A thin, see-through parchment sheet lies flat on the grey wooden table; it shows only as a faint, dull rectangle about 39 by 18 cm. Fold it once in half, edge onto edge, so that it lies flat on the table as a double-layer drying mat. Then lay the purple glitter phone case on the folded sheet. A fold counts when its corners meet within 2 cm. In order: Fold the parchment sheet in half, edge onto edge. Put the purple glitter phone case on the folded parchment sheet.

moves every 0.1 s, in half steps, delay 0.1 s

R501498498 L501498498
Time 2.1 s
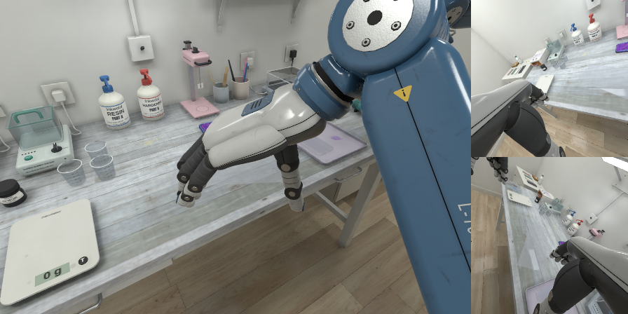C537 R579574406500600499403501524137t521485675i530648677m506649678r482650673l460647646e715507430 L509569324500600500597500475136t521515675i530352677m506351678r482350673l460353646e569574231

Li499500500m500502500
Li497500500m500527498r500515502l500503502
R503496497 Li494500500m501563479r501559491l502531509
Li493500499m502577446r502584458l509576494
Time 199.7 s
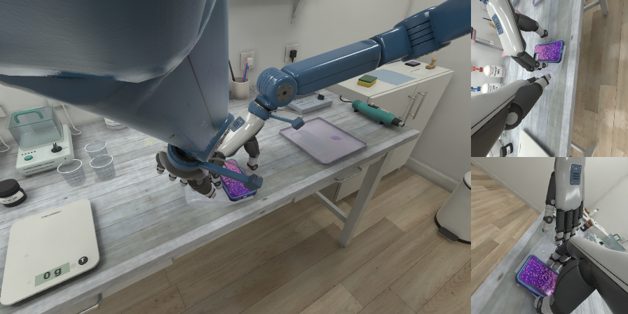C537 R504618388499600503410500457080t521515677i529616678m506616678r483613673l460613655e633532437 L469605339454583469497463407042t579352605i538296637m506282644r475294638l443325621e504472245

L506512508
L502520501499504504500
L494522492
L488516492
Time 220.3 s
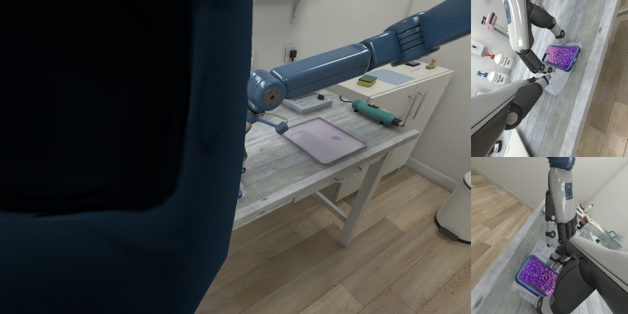C537 R495618386498600503407499465080t521515677i529616678m506616678r483613673l460613655e625535434 L461617346468593480507481402042t579352605i538297637m506282644r475294638l443325621e506484247

L503518497
L503518497e508518515
L503512497i501501502e507512517
Le506510515
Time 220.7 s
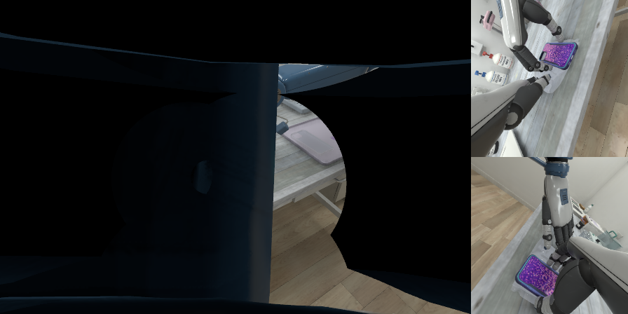C537 R495618386498600503406500465080t521515677i529616678m506616678r483613673l460613655e625535434 L461621346468593481507483402042t579352605i537295635m506282644r475294638l443325621e507487247

R501498498 Li502503504m500501501
R501494498
Li503504505
hold
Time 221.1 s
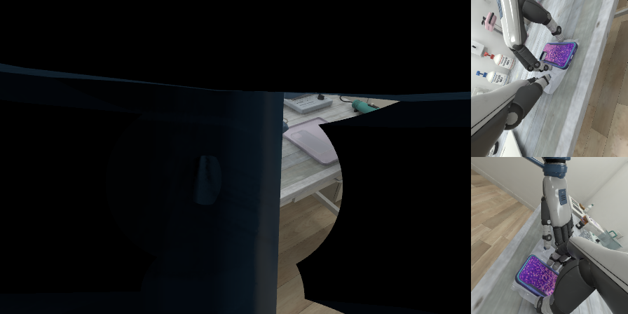C537 R495618386499600503406500465080t521515677i529616678m506616678r483613673l460613655e625534434 L461621347468593483506484401042t579352605i537295636m506282645r475294638l443325621e507487247

Li503504505
hold
Li503504505
R501496496 Li503505505
R501494496
R499494497
R497496497
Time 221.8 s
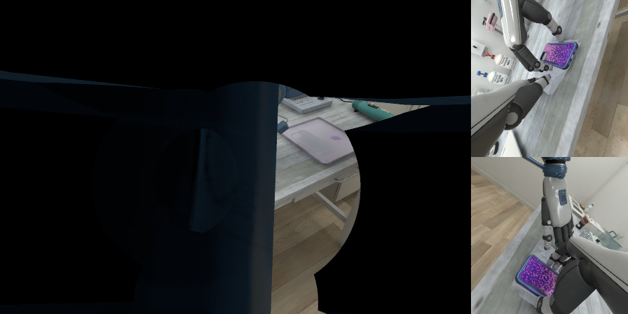C537 R495617385499600503407500465080t521515677i529616678m506616678r483613673l460613655e625534434 L461621347468593483507485401042t579352605i538296637m506283645r475294638l443325621e507487247

R493498496 Li503505505
R494498494
R495496496
hold
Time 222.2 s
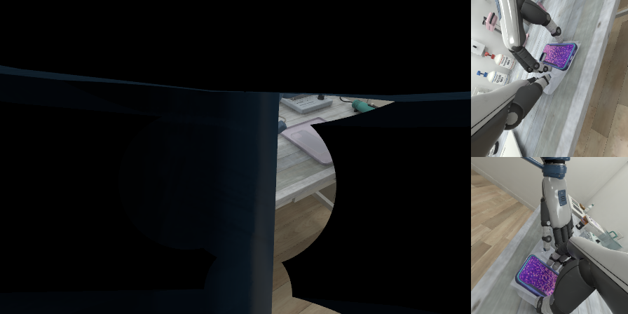C537 R494617385499600503407500464080t521515677i530616678m506616678r483613673l460613655e623535433 L461621347468593483507485401041t579352605i538296637m506283645r475294638l443325621e507487247

Li503504505
hold
Li504505506
hold
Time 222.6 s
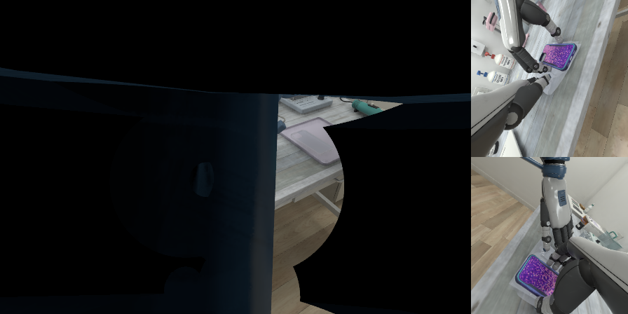C537 R493617385499600503407500464080t521515677i530616678m506616678r483613673l460613655e623535433 L461621347468593483507485401042t579352605i538296637m506283645r475294638l443325621e507487247

hold
R501500498
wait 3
R501500496
R501502498
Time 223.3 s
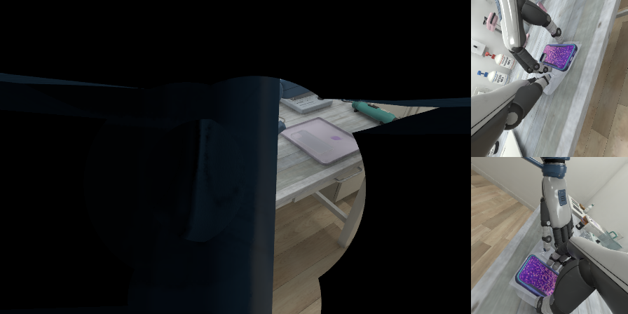C537 R493617385499600503407500464080t521515677i530616678m506616678r483613673l460613655e623535433 L461621347468593484507485401041t579352605i538297638m506283645r475294638l443325621e506487247

R498502499
R497500503 Li503504504
R496500505
R496498507
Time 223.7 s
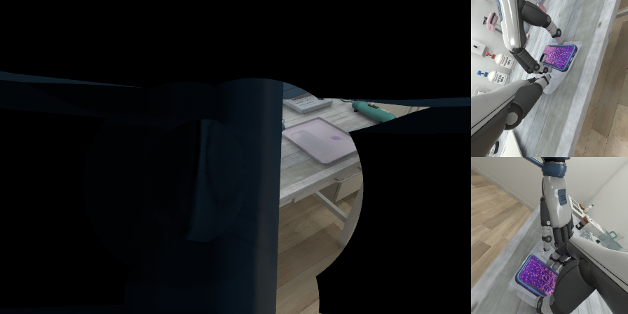C537 R493618385499600503407500464080t521515677i530616678m506616678r483613673l460613655e623535433 L461621347468593484507485401041t579352605i538297638m506283645r475294638l443325621e507487247

R497498503
hold
hold
hold
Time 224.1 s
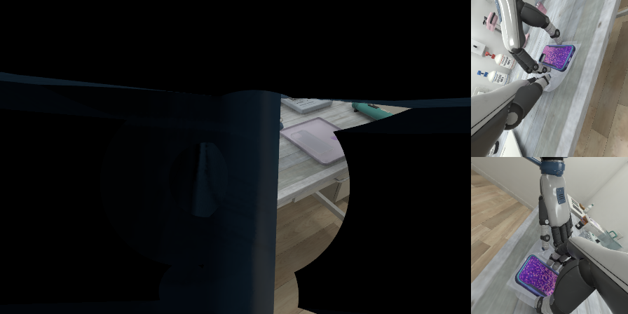C537 R492618386499600503407500464080t521515677i530616678m506616678r483613673l460613655e622535433 L461621347468593483507485401041t579352605i538296637m506283645r475294638l443325621e507487247

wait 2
R498498499
R496498499
R496498501
R496500501 Li503504505
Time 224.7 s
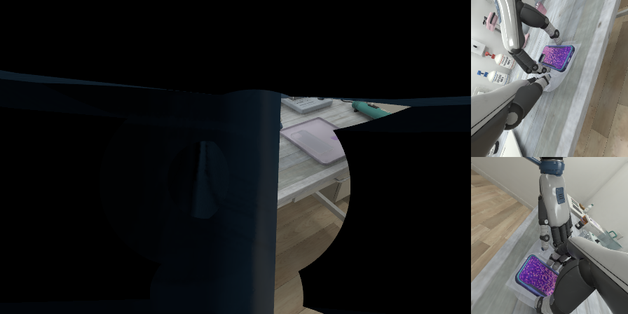C537 R492618386499600503407500464080t521515677i530616678m506616678r483613673l460613655e622535433 L461621347468593483507485401041t579352605i538296637m506283645r475294638l443325621e507487247

R498502499
R501506498
hold
L506504494
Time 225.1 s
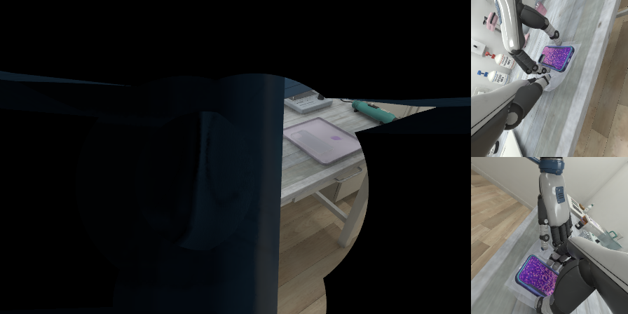C537 R491618387498600503407499464080t521515677i530616678m506616677r483613673l460613655e622535433 L461621347468593483507485401041t579352605i538296638m506283645r475294638l443325621e507487247

L504492493
L503480492
L502464488
L500454481i501501500
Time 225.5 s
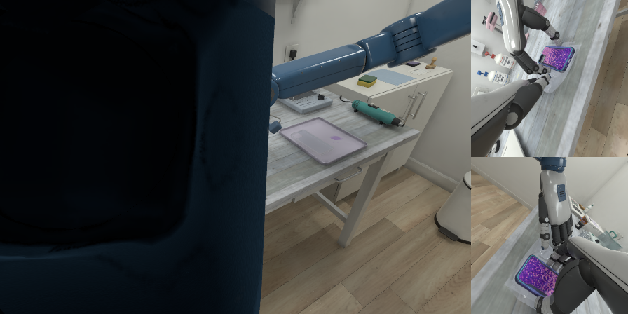C537 R491618387498600502407499464080t521515677i530616678m506616677r483613673l460613655e622535433 L461619346468593482507483402040t579352605i540300642m506283645r475294638l443325621e506486247

R503504499 L501450466i499498497e488478460
L501456452i498496496e486486447
L503468435i498496496e488484437
L506476426
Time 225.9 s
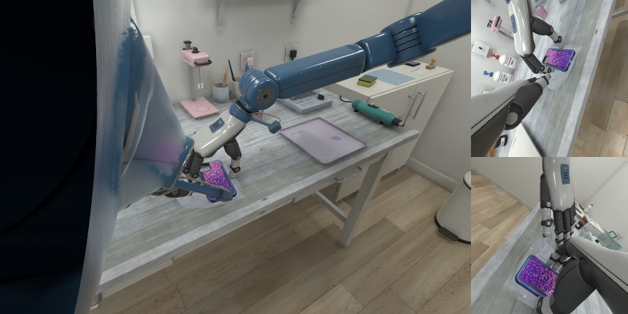C537 R491618387498600503407499464080t521515677i530616678m506616677r483613673l460613655e622535433 L460610339467592481507482402041t579352605i539297638m506283645r475294638l443325621e504479238

L510484421e491476446
L515490425i499500500e494472454
L518498434
L518500447
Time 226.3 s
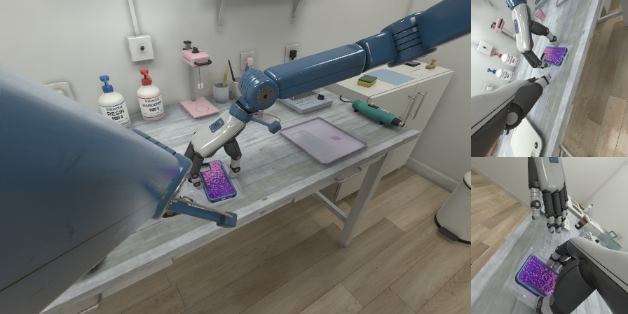C537 R491618387498600503407499464080t521515677i530616678m506616677r483613673l460613655e622535432 L462607324466592481506483402042t579352605i538296637m506283645r475294638l443325621e502474224

L513502468
L506498487
hold
hold
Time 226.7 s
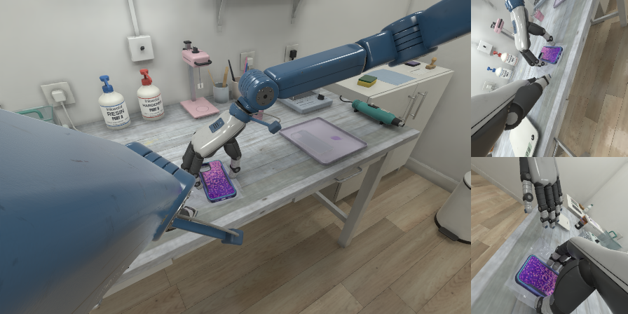C537 R491618387498600503407499464080t521515677i529616678m506616677r483613673l460613655e622534432 L464607319467592481507482402041t579352605i538296637m506283645r475294638l443325621e501474218

hold
Lt500503503i501506507m500512512r500502503
Lt498512514i502520519m500568535r502533525l501512512
Lt491521522i504528524m501637510r507611526l509562528
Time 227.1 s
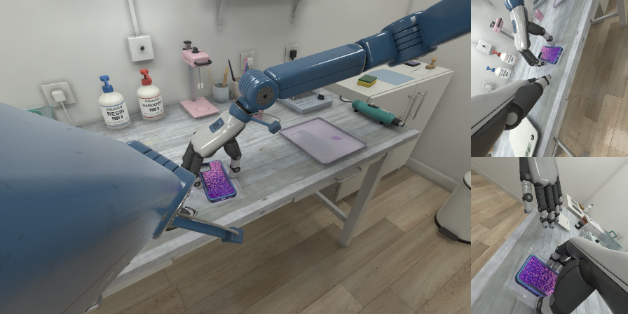C537 R491618387498600503407499464080t521515677i529616678m506616677r483613673l460613655e622534432 L464607319467592480507482402037t578354607i538300642m506290653r475296640l443326621e501473218

Lt478528523i503532523m501642440r511646470l521612499
Lt473524515i502523514m501585413r509608419l523603446
Lt480514506i500514507r504540423l527550431
Lt489504499i499511505l508507458
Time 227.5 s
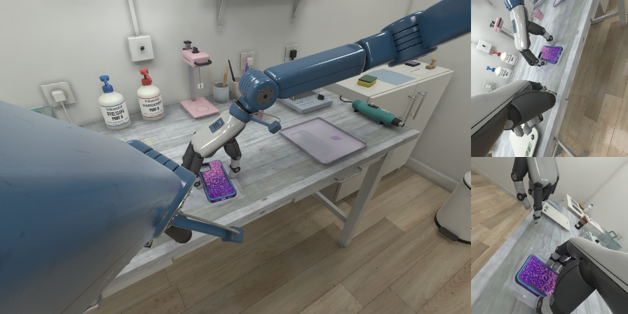C537 R491618387498600503407499464080t521515677i529616678m506616677r483613673l460613655e622534432 L464607319467592480507482402000t553384633i542336669m507444601r486448602l469446603e501473218

Lt497504501m500499495r500499493l499500488
L503498499501498498500r500499497
L504492499504496495500t500503502l500500498
L510486501510492491500t500501500
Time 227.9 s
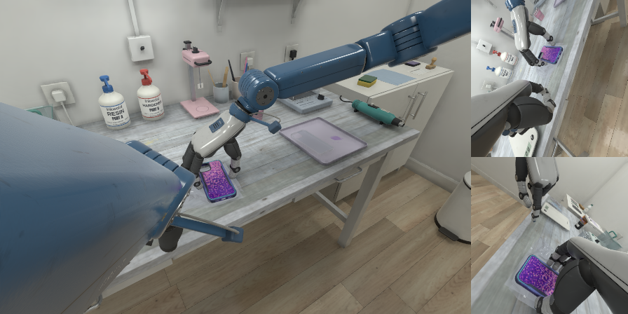C537 R491618387498600503407499464080t521515677i529616678m506616677r483613673l460613655e622534432 L464607319468593480507482402000t547389634i541344672m508443591r486447584l469447579e501473218

L520482511515490486500t499500500
L530486523518486483500
L539490541521486482500
L547498549522484480500
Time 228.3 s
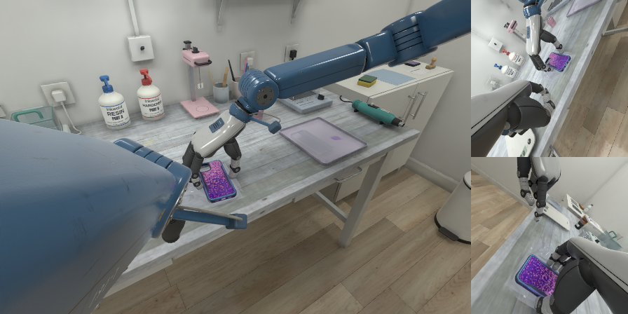C537 R491618387498600503407499464080t521515677i529616678m506616677r483613673l460613655e622534432 L469604323479597488514491401000t546389634i541344672m508443591r486447584l469447578e501474215

L551504555522486480500
L553510556521486482500
L551516555520486484500
L550524553521486482500
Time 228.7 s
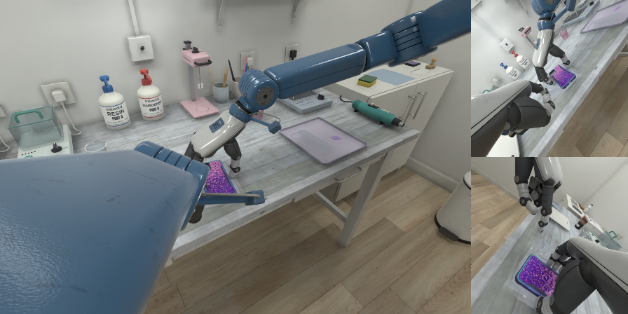C537 R491618387498600503407499464080t521515677i529616678m506616677r483613673l460613655e622534432 L479606336493600501524503403000t546389634i541344672m508443591r486447584l469447578e502483213

L544530544521486482500
L537532536520486484500
L527530522519488487500
L516526510516490491500
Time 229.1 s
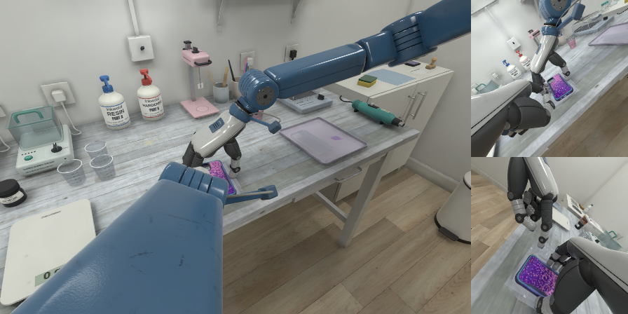C537 R491618387498600503407499464080t521515677i529616678m506616677r483613673l460613655e622534432 L488612345505599514534511407000t546389634i541344672m508443591r486447584l469447578e506499213

L508516501
hold
L501496498502500501500
hold
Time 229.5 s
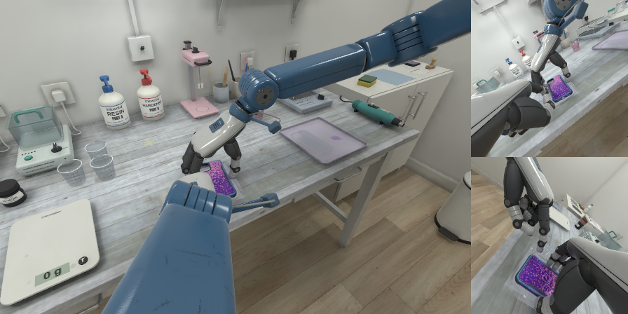C537 R491618387498600503407499464080t521515677i529616678m506616677r483613673l460613655e622534432 L489615347508598519538515409000t546389634i541344672m508443591r486447584l469447578e508507211

hold
L497508501
L492518506
L485526506
L482524502
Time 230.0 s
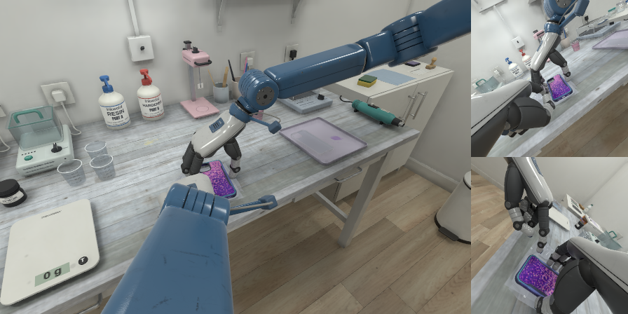C537 R491618387498600503407499464080t521515677i529616678m506616677r483613673l460613655e622534432 L488617347508598519538515408000t546389634i541344672m508443591r486447584l469447578e508507212

L480522497
L477516492
L477510488
L473506485
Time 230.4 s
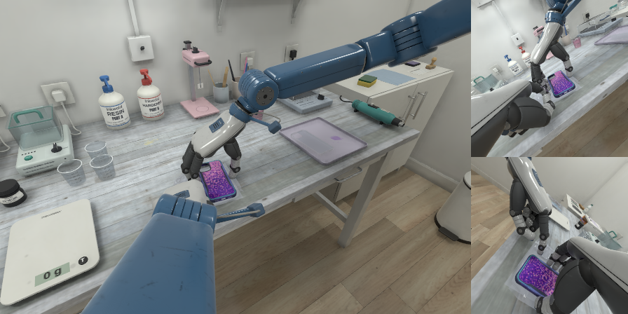C537 R491618387498600503407499464080t521515677i529616678m506616677r483613673l460613655e622534432 L484621348508598519537515408000t546389634i541344672m508443591r486447584l469447578e508505218

L472504482
L470500482
L474500483i498501500
L480498485i498501500
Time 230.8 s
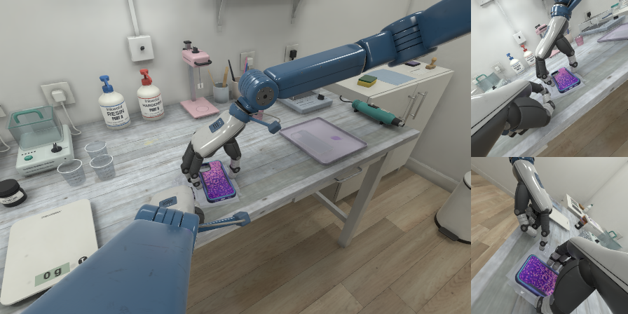C537 R491618387498600503406499465080t521515677i529617678m506616678r483613673l460613655e622534432 L478623345508598520537516408000t546389634i542343672m508443591r486447584l469447578e506498222

L489498490i497501500
Li498500500
L507498498i500499500
hold
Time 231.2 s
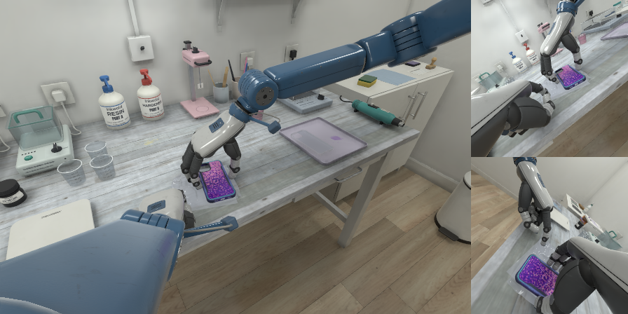C537 R491618387498600503406499465080t522515677i529617678m506616678r483613673l460613655e622534432 L474623343508598520537515409000t546389634i540345672m508443591r486447584l469447578e504493226

hold
L507502498
L507504498
L505506497
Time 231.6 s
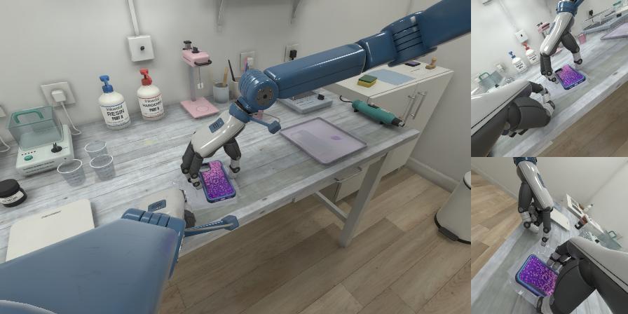C537 R491618387498600503406499465080t521515677i529617678m506616678r483613673l460613655e622534432 L475623343508598519537515409000t546389634i540343672m508443591r486447584l469447578e504493226

L505506497i501501500
R504500499
R503496499
R501496496 L507502498i500502501
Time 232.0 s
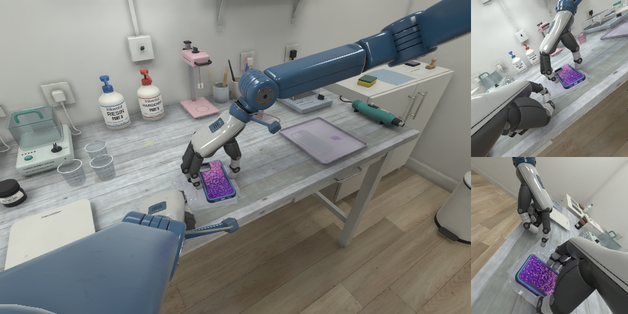C537 R491618387498600503406499465080t521515677i529617678m506616678r483613673l460613655e622534432 L474624343508598520537516409000t546389634i541343672m508443591r486447584l469447578e505494226

R500496494 Li499502501
R498496493
R498496493 Li499502501
R497498495 Li499503502
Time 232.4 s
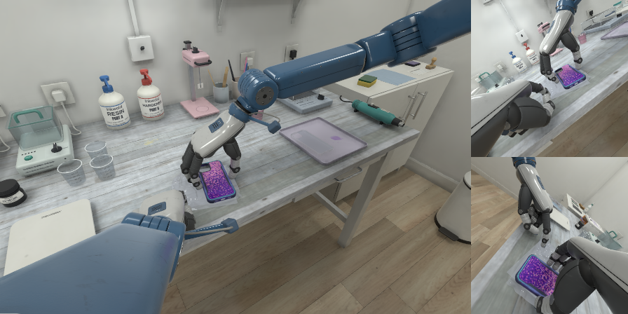C537 R491618386499600503406500465080t521515677i529616678m506616678r483613673l460613655e621534432 L474624343508598520537516409000t546389634i542343672m508443591r486447584l469447578e505494226

R497498495
hold
Li499503501
hold
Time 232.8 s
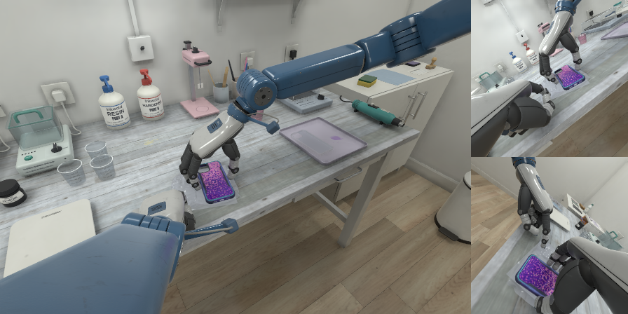C537 R490618385499600503406500465080t521515677i529616678m506616678r483613673l460613655e620535432 L474624343508598521537516409000t546389634i541344673m508443591r486447584l469447578e505495226

Li498503501
hold
R501498496502500501500
Li499503501
R500498494502500501500
R501498492
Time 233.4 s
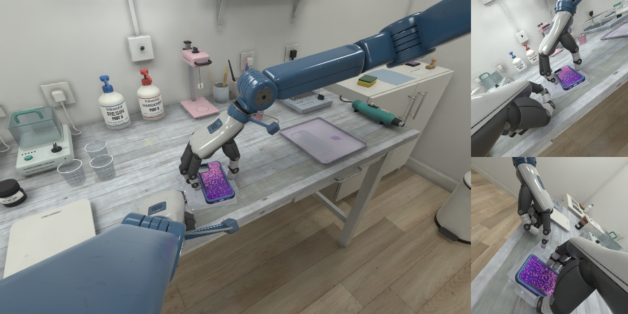C537 R490618385498600503406500465080t521515677i529616678m506616678r483613673l460613655e620535431 L474624343508598521537516409000t546389634i541344672m508443591r486447584l469447578e505495226

R499498489
R499498491
R497498491
hold
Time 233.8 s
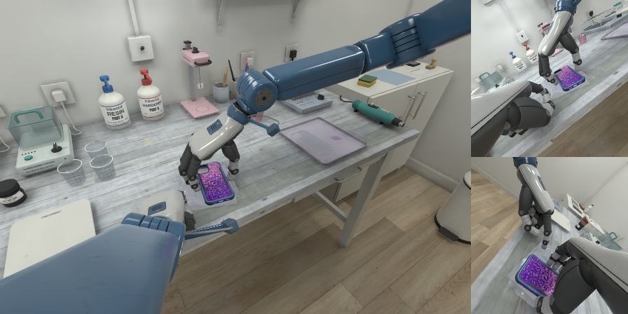C537 R490618384498600504406500465080t521515677i529616678m506616678r483613673l460613655e620535431 L474624343508598521537516409000t546389634i541344672m508443591r486447584l469447578e505495226

R500498494 Li499503501
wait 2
R501498498
Li500503501
hold
R501500498
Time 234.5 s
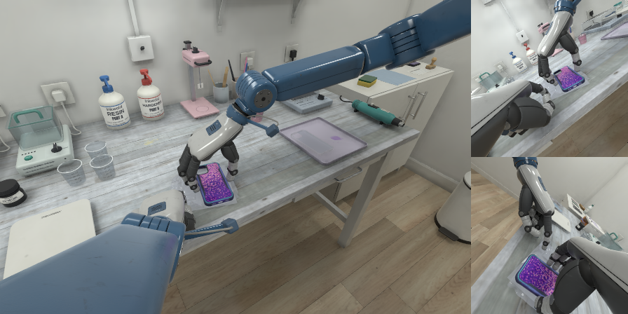C537 R489618383498600504406500465080t521515677i529616678m506616678r483613673l460613655e620536431 L474624343508598521538516409000t546389634i541344672m508443591r486447584l469447578e505495226

R501500498498500499500 L509500497
L509492497
L508484496
L505470497
L504460495i501499499
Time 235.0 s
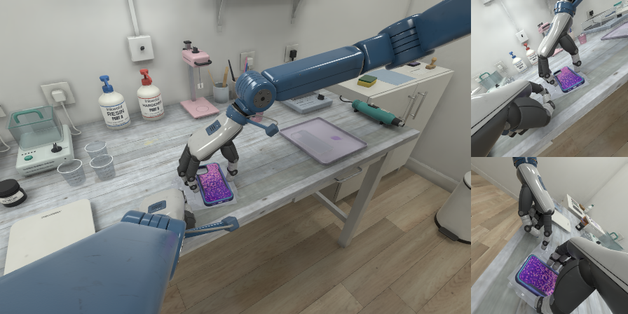C537 R489618383498600503406499465080t521515677i529616678m506616678r483613673l460613655e620536431 L474622343508598520538516409000t546389634i540346673m508443591r486447584l469447578e504494225

R503500499 L501456492i501498499
L497462491
L500476494i500498500
hold
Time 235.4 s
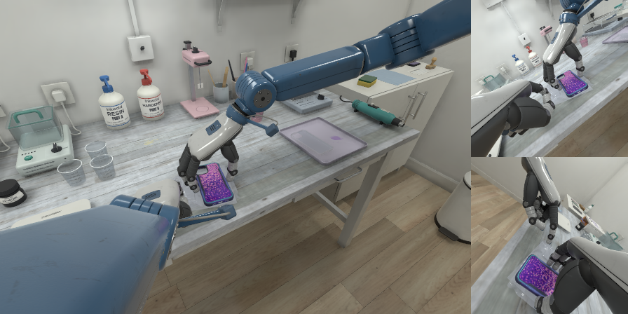C537 R489618383498600503406499465080t521515677i529616678m506616678r483613673l460613655e620536431 L473615342507598519538515409000t546389634i541345672m508443591r486447584l469447578e503487223

hold
hold
hold
hold
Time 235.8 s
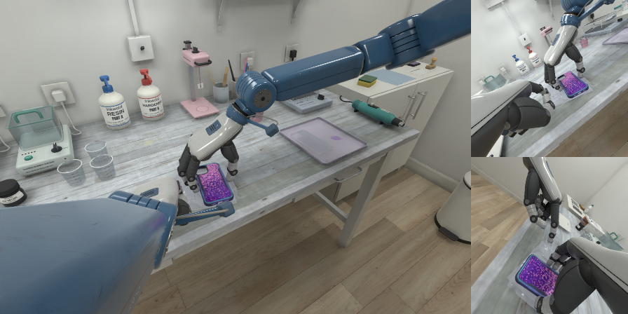C537 R489618383498600503406499465080t521515677i529616678m506616678r483613673l460613655e620536431 L473614342508598519537515408000t546389634i541344672m508443591r486447584l469447578e503485224

L507498498
L509498499
hold
hold
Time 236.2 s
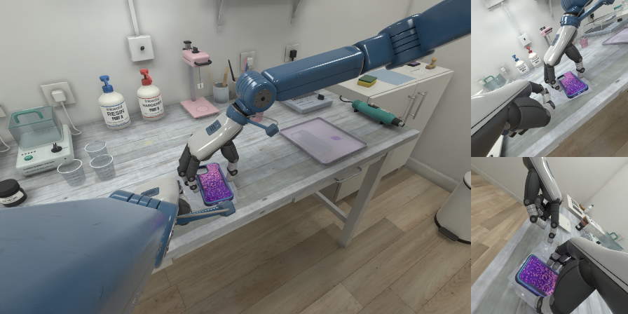C537 R489618383498600503406499465080t521515677i529616678m506616678r483613673l460613655e620536431 L473614342508598519537515408000t546389634i541344672m508443591r486447584l469447578e503485224

hold
R503502497 L521496501
R503504497503500499500 L534496505e504528482
R503504497 L544500506e507540479
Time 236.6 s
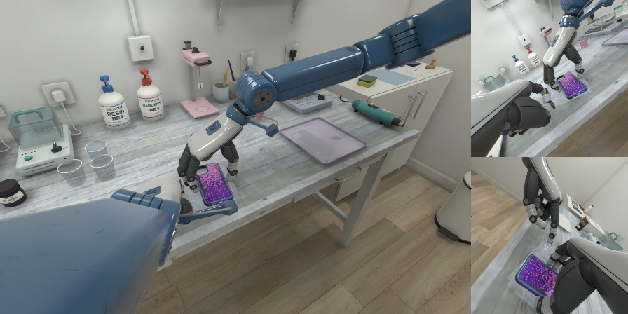C537 R489618383498600503406499465080t521515677i529616678m506616678r483613673l460613655e620536431 L475613343508598519538515408000t546389634i541344672m508443591r486447584l469447578e503487222

L539504509e510540484
R503506499 L532516505e510542491
L520528503e508534507
L505532497e504516520
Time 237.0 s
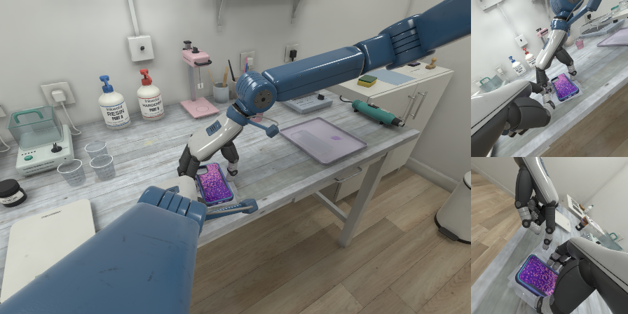C537 R489618383498600503406499465080t521515677i529616678m506616678r483613673l460613655e620536430 L482616344508598519538515408000t546389634i541344672m508443591r486447584l469447578e505496216

L489528494e501500530
L479520489
L473510487
L472502489
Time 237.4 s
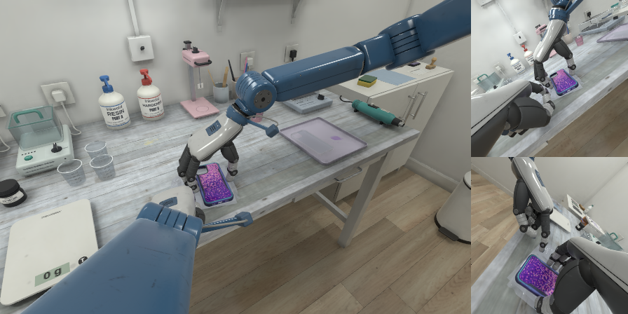C537 R489618383498600503406499465080t521515677i529616678m506616678r483613673l460613655e620536430 L479621343508598519537515408000t546389634i541344672m508443591r486447584l469447578e505498219

L480498491
L489500494
L499504497
L503508497
